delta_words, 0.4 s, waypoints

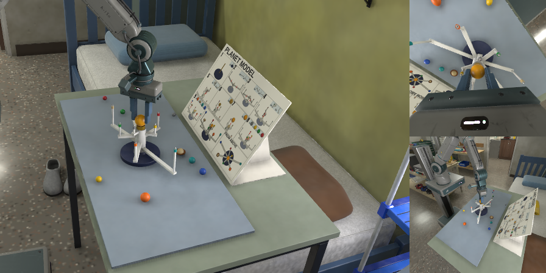R -124 716 1148, 0 100 0, -94 0 34, 32. Base. Camera 865, 5 56 83, 100 -9 0

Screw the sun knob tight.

R near 1 cw 7 close 32 B500500500
